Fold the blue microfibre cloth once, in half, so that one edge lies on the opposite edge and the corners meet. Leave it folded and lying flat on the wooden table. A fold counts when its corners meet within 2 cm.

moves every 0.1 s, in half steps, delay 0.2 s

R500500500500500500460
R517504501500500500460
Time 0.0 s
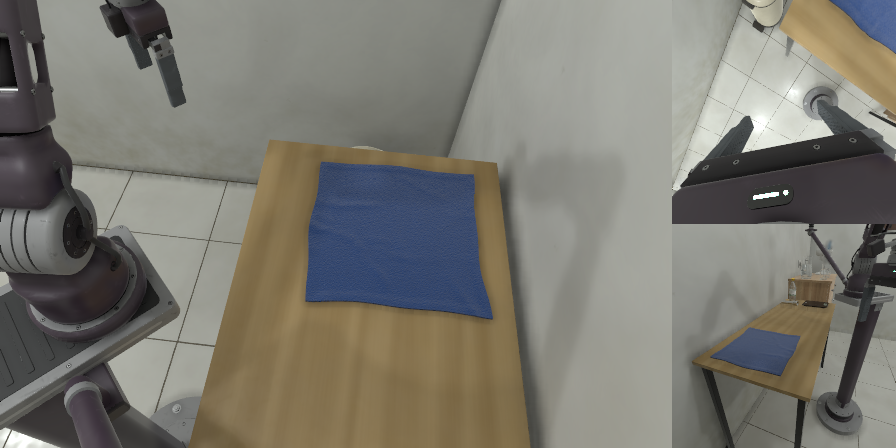C555 R432630412500600500563500422110e433526363

R542510501500500500460
R570520503500500500460
R592528505500500500475
R609534506
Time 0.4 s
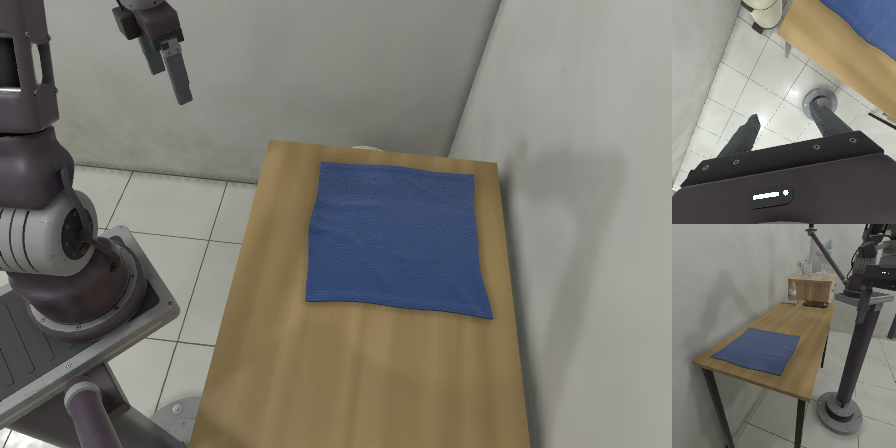C555 R438632413500600500563500422075e435526363

R619538507500498500500
R624544507
R626550507501498497500
R623556505
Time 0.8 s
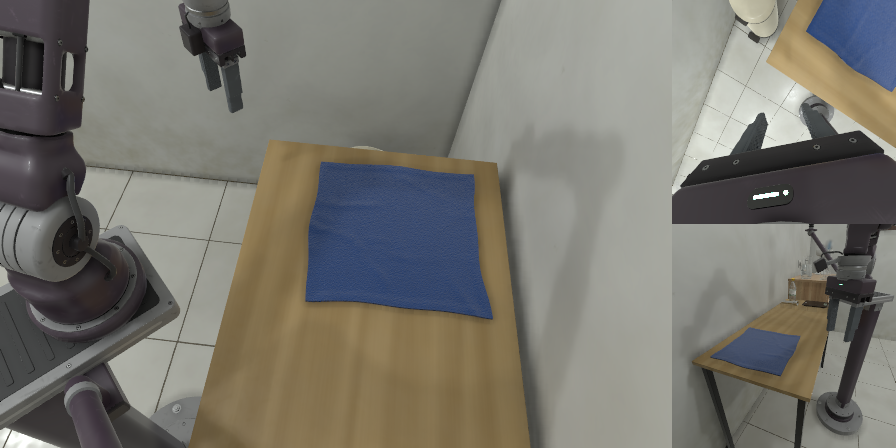C555 R460639414499600500564500423061e447531368

R619562507501498497500
R613572507
R604582505501498497500
R585586505501498497500
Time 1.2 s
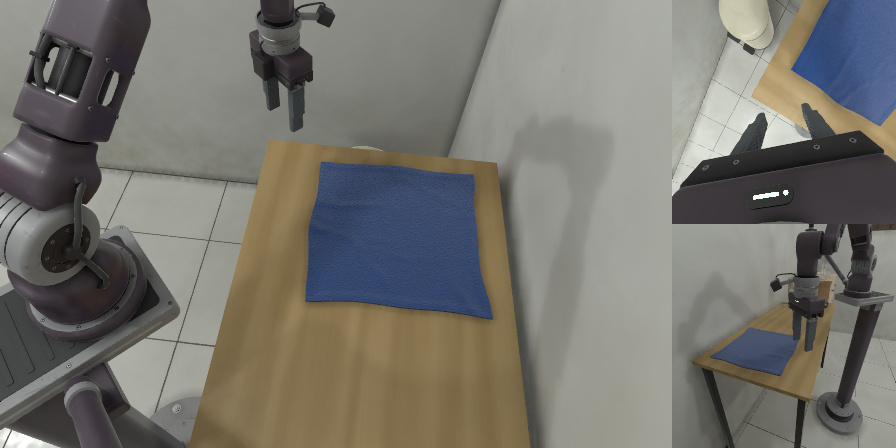C555 R483650415499600500565500424061e463542373

R563588506
R539578505501498497500
R520562502
R507538502
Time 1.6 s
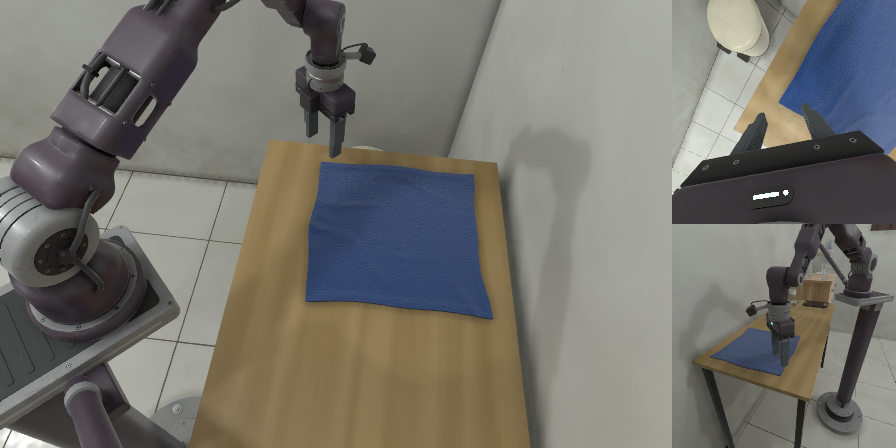C555 R502670416499600499566500424061e476559377

hold
hold
hold
R500500500500500500474
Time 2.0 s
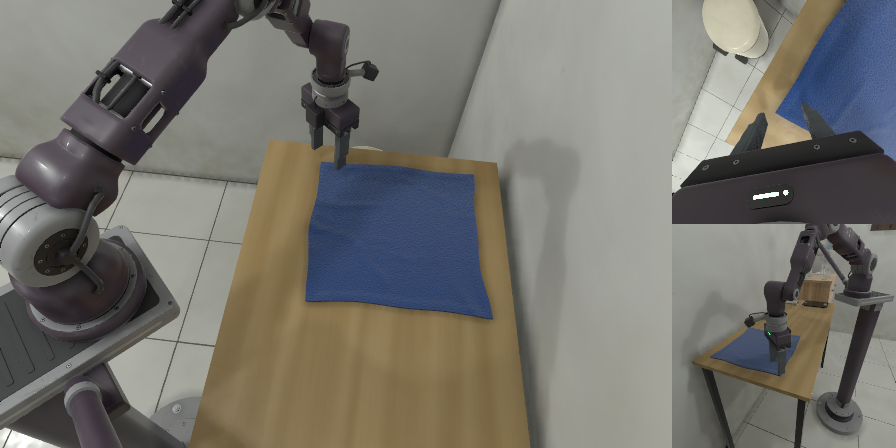C555 R503676416500600500566500425061e478566379

R499502498
R497506497
R497508497
R497510497
R497510497
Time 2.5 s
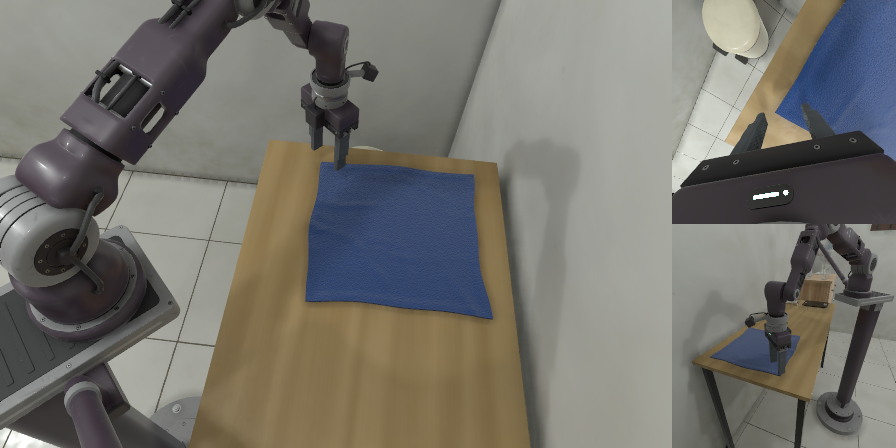C555 R503677416500600500566500425061e478566379

R497512499
R500512500
R500510500
R500510500
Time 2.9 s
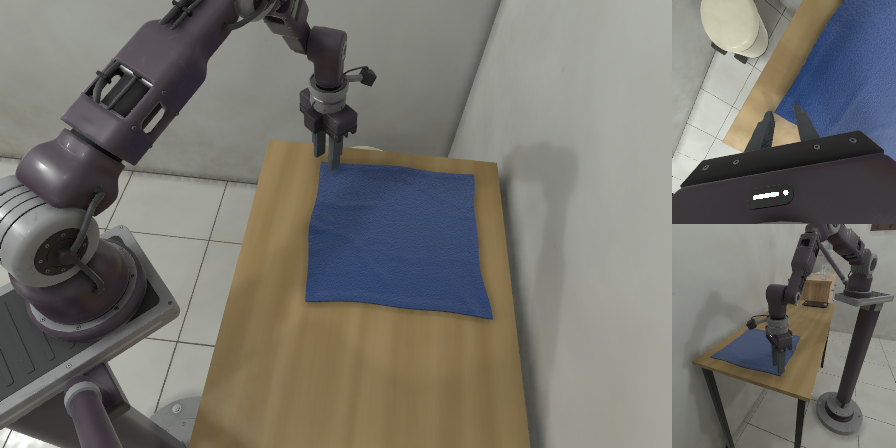C555 R503679415500600500566500425035e478567380

R500510500
R500510500
R500512500
R500512500
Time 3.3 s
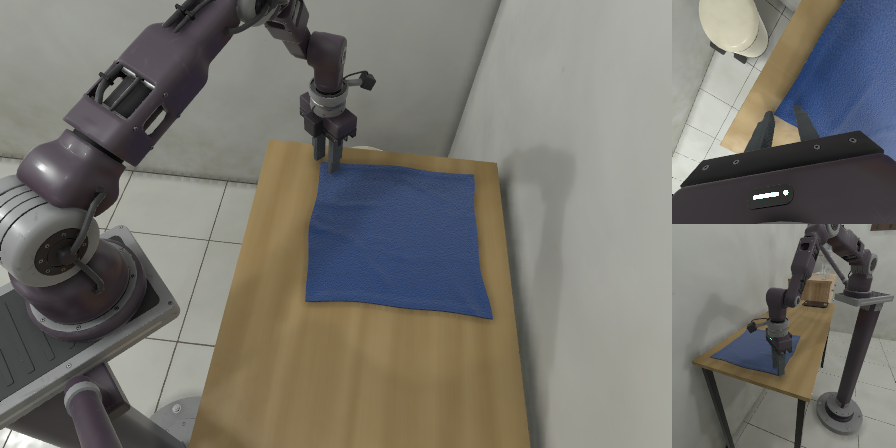C555 R503681415500600500566500425035e478569380

R500512500
R500510500
R500512500
R500500500
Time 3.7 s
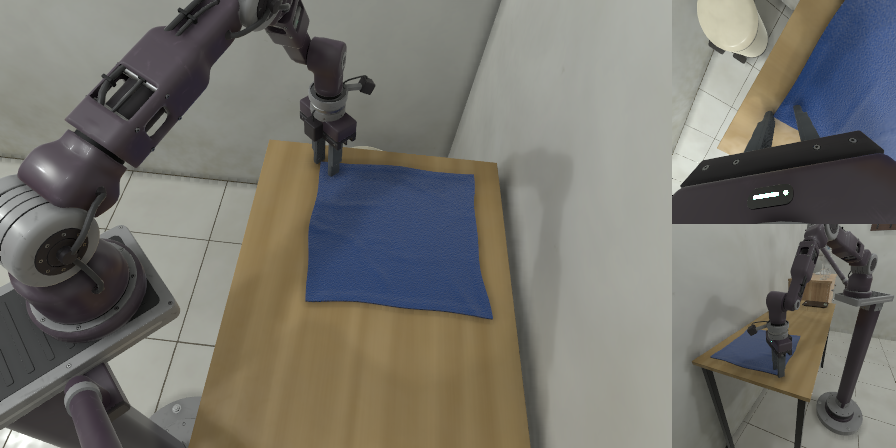C555 R503684415500600500566500425035e478570381

hold
hold
hold
hold
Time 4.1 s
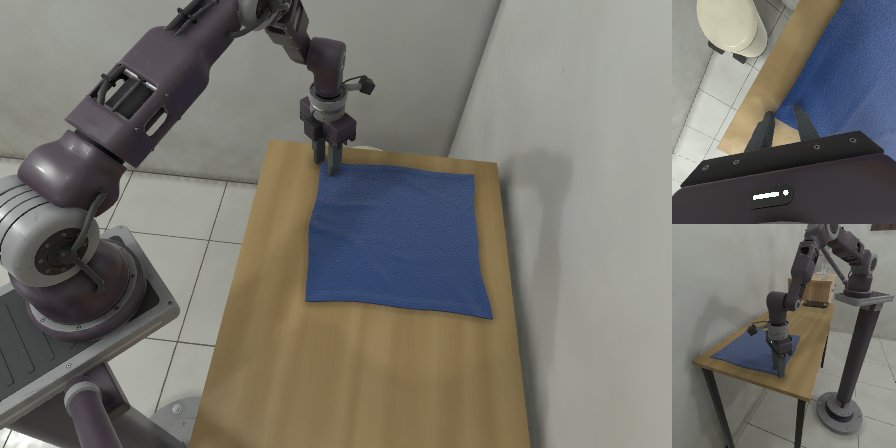C555 R503684415500600500566500425034e478570381

hold
R500502500
R500504500
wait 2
R502504499500502500490
R501504497500502500490
R501504497500500500490
hold
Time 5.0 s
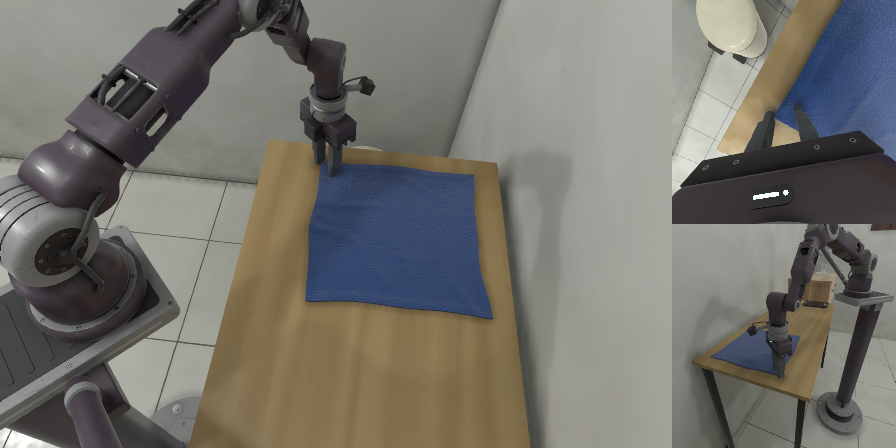C555 R503684415500600500566500425034e478571381

R500504500501500502490
R500504500501500502490
R498504501500500500490
R498504501500500500493
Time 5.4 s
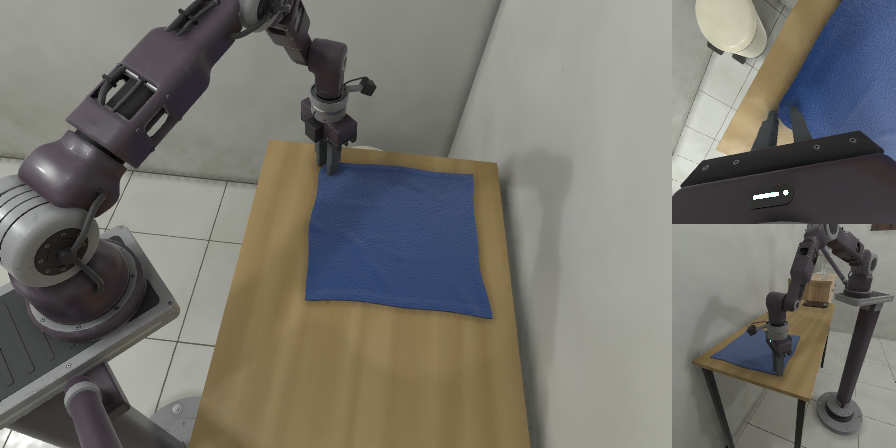C555 R503684415500600500565500424015e478571381

R498504501502500499494
hold
hold
R498484492
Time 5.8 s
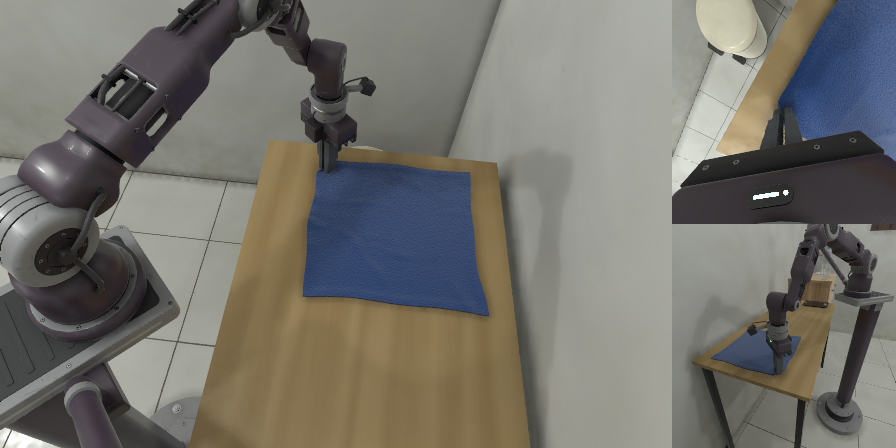C555 R503684415501600500565500424006e478570381

R497462482501504502500
R499442469500526500500
R499432456498552501500
R497426438498568501500
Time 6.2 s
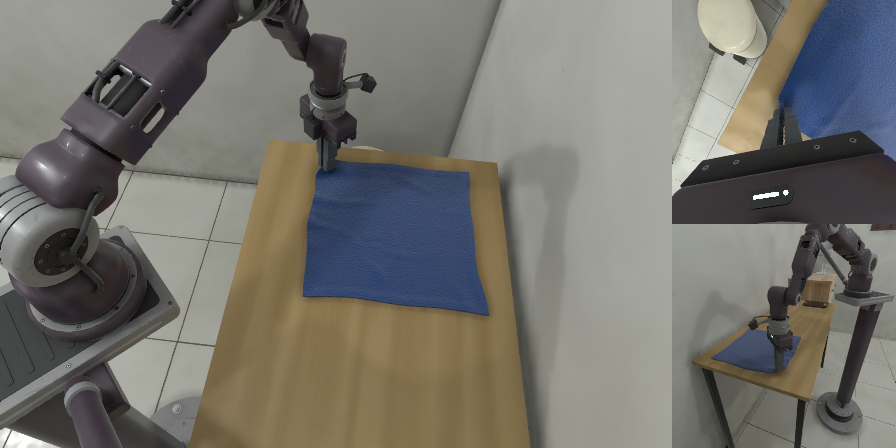C555 R503679412500600501563500422006e478566380

R494426420499578503500
R494436406499580503500
R495448397498580501500
R494462389498580501500
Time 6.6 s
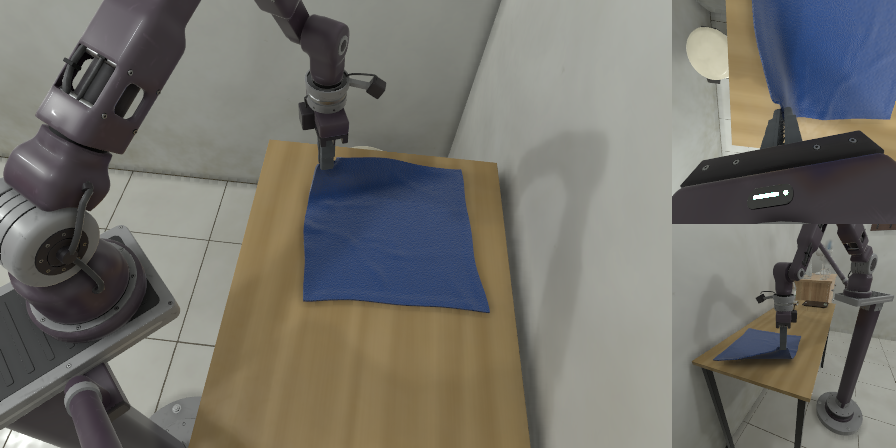C555 R502664399500600501518501402005e473550373

R493478385499580503500
R493498385499580503500
R494512387496580501500
R495522403496570501500
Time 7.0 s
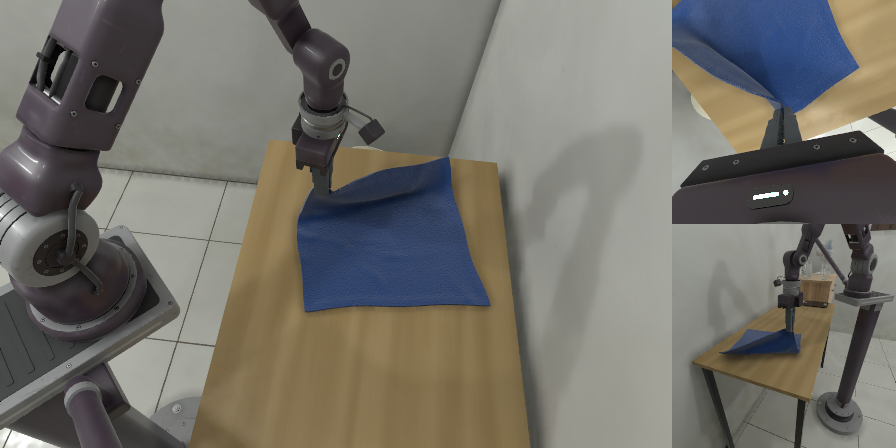C555 R501657376500600501462501407005e471538364

R494524428498554501500
R498516459498530501500
R499506484498510501500
hold
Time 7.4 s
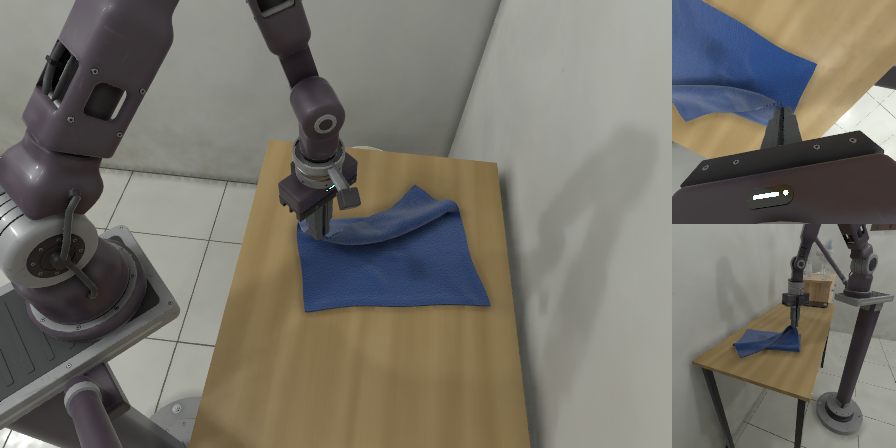C555 R500661359501600501427501431005e475537359

R500500500498500501500
hold
hold
R499514477
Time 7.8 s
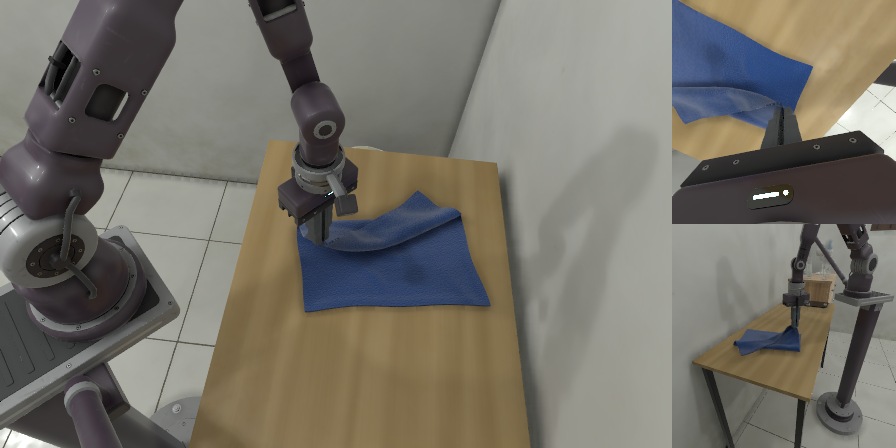C555 R500662357500600500424500435005e476538358

R498530453
R495544439
R497552436
R496556440
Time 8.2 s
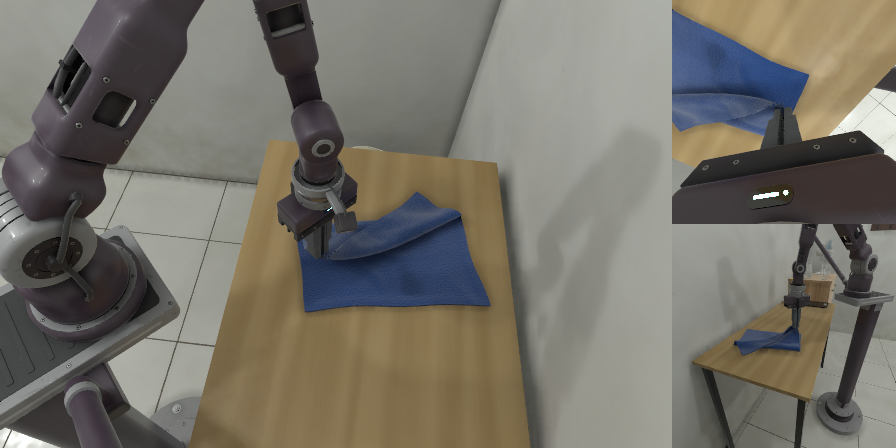C555 R500665352500600500424500435005e480539357

R497554451
R497546465
R497532478
R498518488
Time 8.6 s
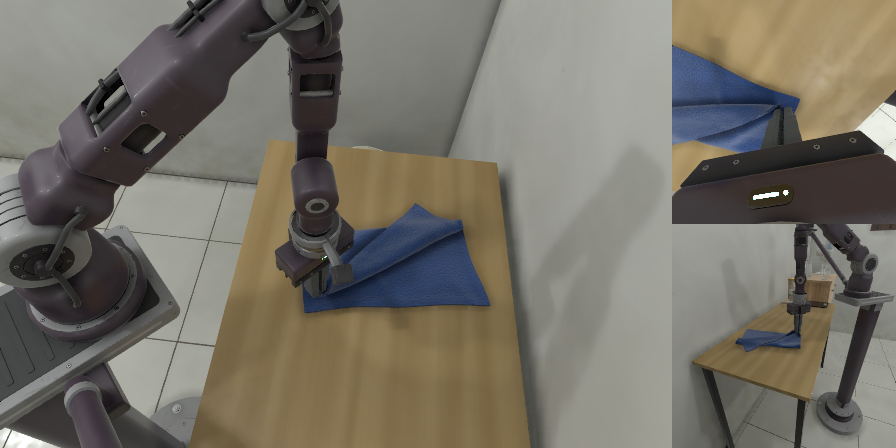C555 R499677339500600500424500435005e494548349

hold
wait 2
R500500500500500500529
hold
hold
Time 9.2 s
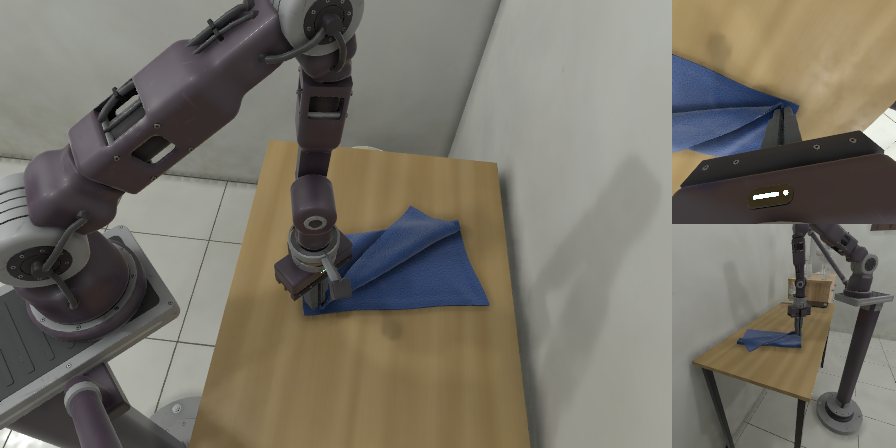C555 R499681337500600500424500435005e498553347

hold
hold
hold
R493500492
R480504475
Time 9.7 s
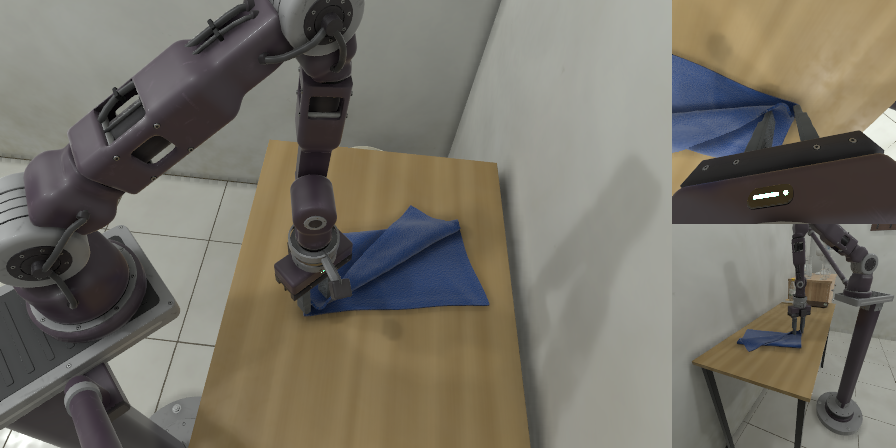C555 R499681337500600500424500435034e498553347

R467506462
R461506456
R468506464
R481506479
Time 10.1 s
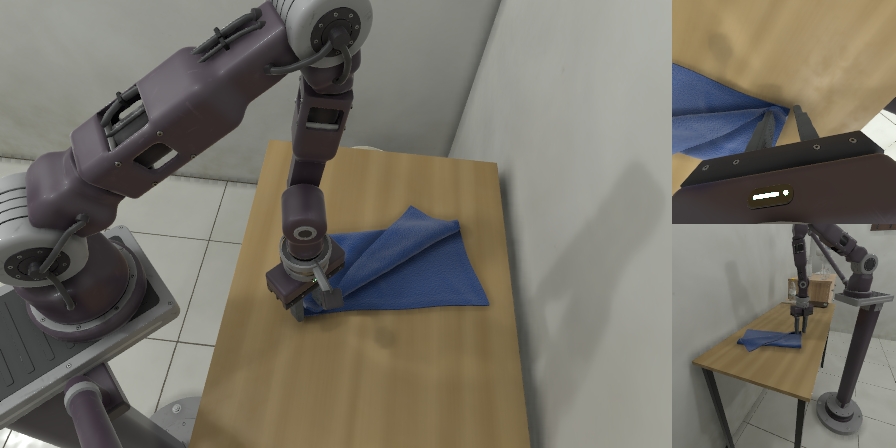C555 R495681333500600500424500435034e501554343

R493508492
R497508499
R500508500
hold
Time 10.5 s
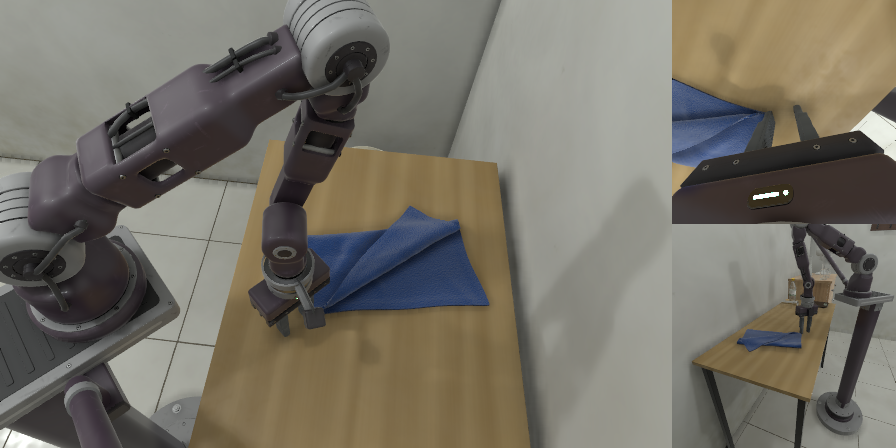C555 R491683328500600500424500435034e504556338

R503490501
R507470508
R519456521500494500500
R536452535500482500500
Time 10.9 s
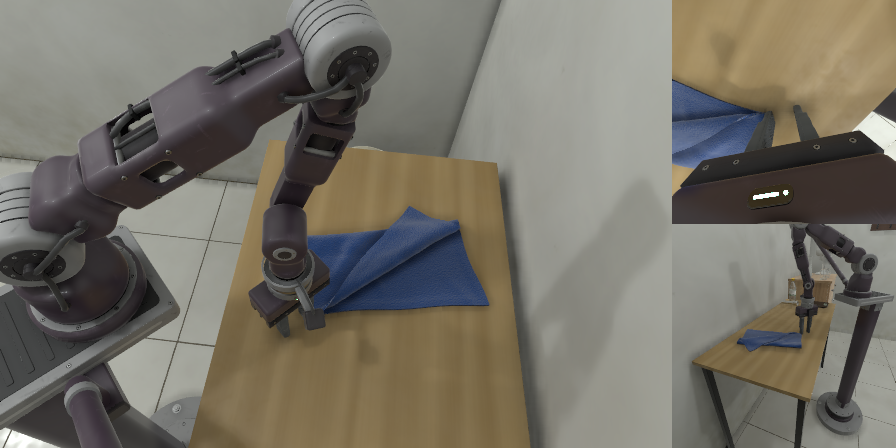C555 R491683328500600500424500435034e504556338

R551456549500472500500
R564460564500466500500
R572468576500464500500
R578476581500464500500
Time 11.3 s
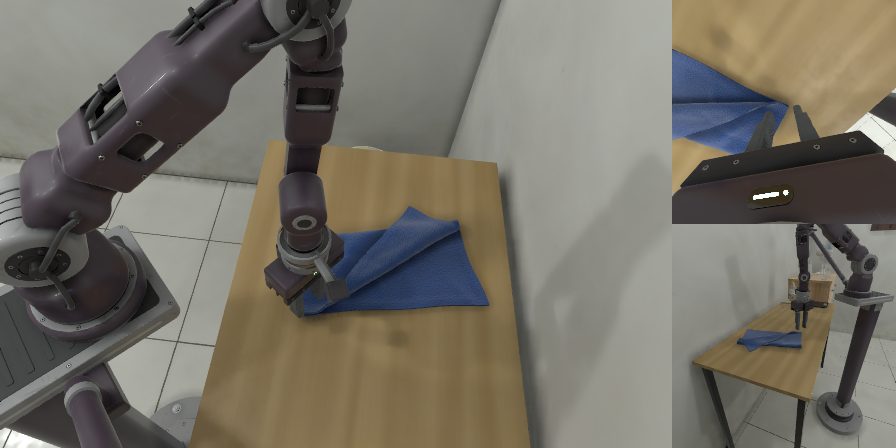C555 R498673335500600500432500426034e494545344

R580482582500464500500e493510523
R582488581500466500500
R584494583501466497500
R583500583501468497500
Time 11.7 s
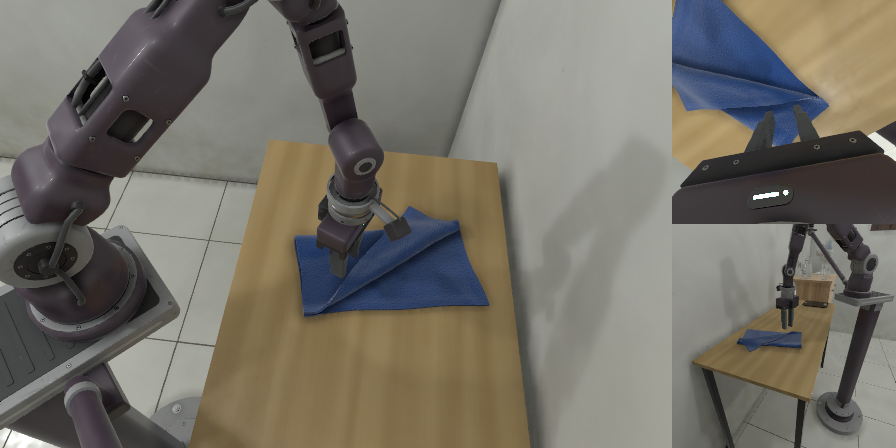C555 R513668351499600500453499411034e489544352

R583504585503466497500
R583510583504464499500
R577518579502462499500
R571524572502462499500
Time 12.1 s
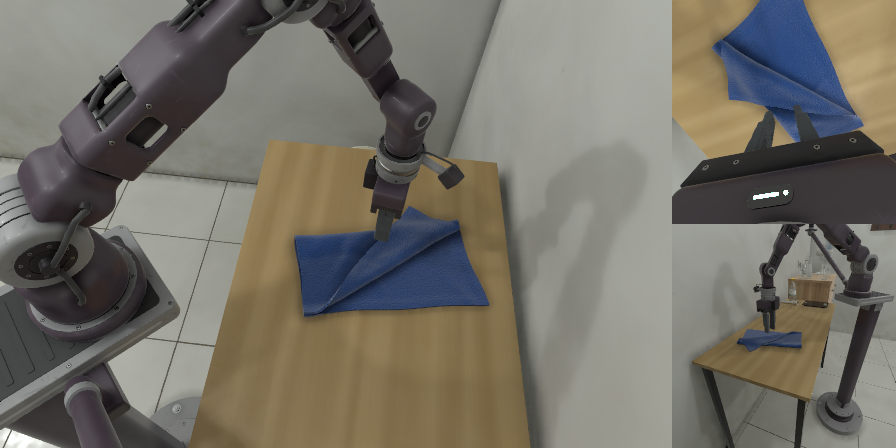C555 R530667368499600499476499403034e493552355

R559528561503464497500
R543530543503466497500
R527528527504472499500
R516528516502482499500
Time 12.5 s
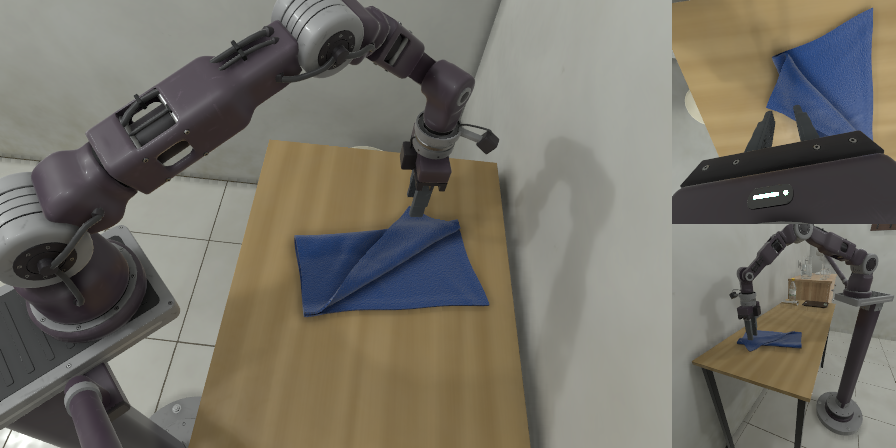C555 R545671383499600499503499400034e500569359

R509520508501490497500
hold
R500504500502500499500
R500502500
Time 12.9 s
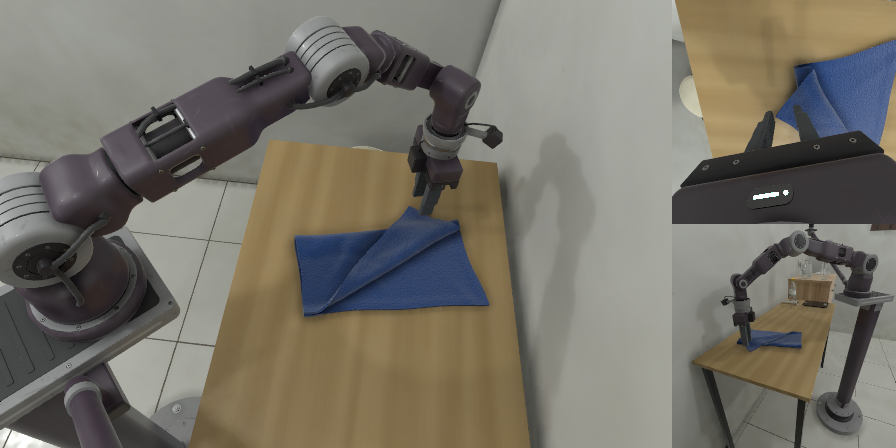C555 R549676387500600499518499402034e502579360

hold
hold
R487512498
R474524498500498500500
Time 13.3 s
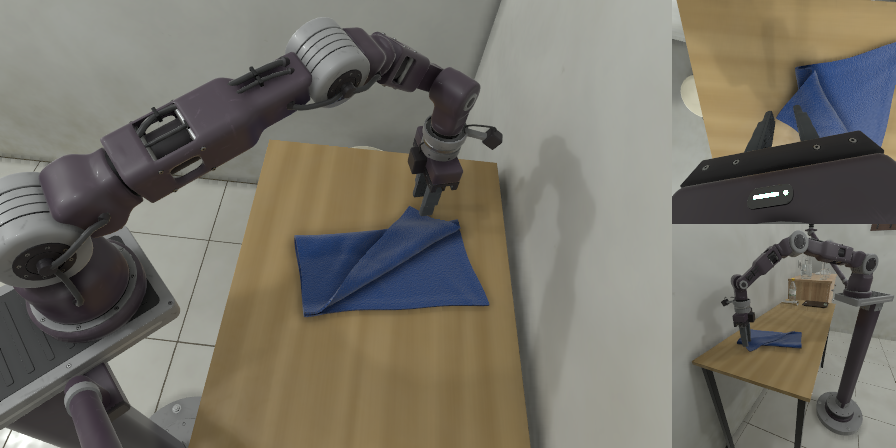C555 R549676387500600500518500402034e502579360

R477530499
R489530499
R497524499
R500518500
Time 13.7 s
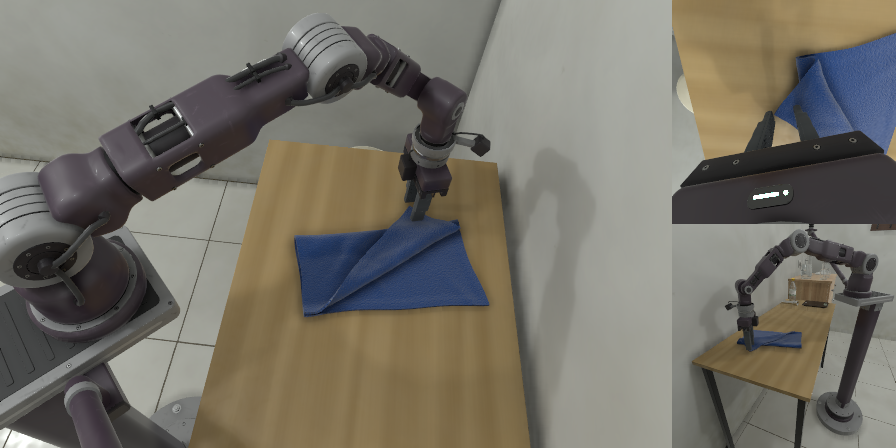C555 R545681386500600500519500402034e501578360

R500510500
hold
hold
R499504498500500500490
R499504498500500500490
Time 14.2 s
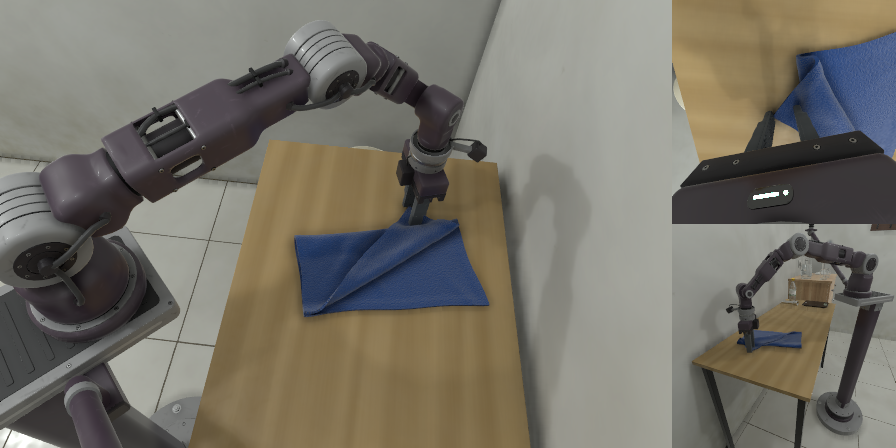C555 R545684386500600500519500402034e501580361

R499504498500500500490
hold
R500504500503500501490
R500504500503500501490
R498504501500500500493
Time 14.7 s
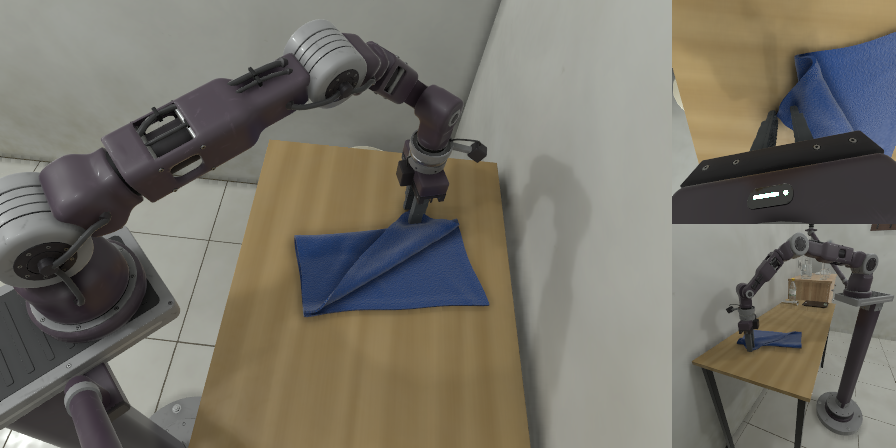C555 R545684386500600499519499402024e501580361

R498504501500500500493
hold
hold
hold
R499486496
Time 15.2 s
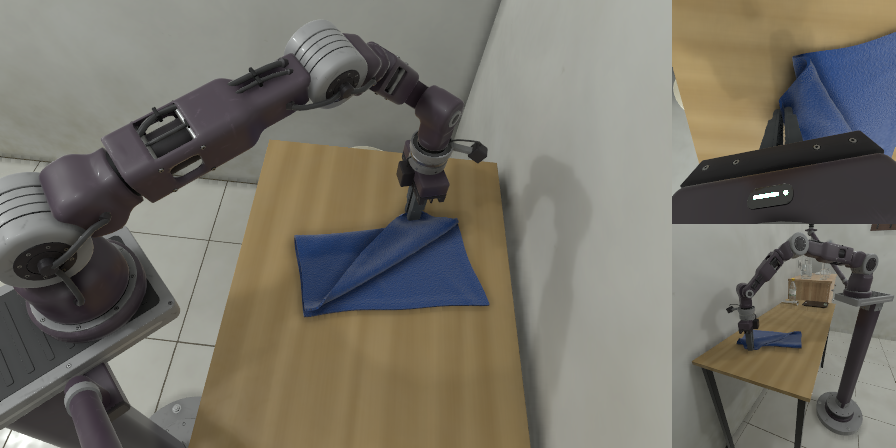C555 R545684386500600500519500402006e501580361

R498466488499496498500
R501446477498486492500
R506432467494476487500
R514424452491468484500
R521424439488462481500
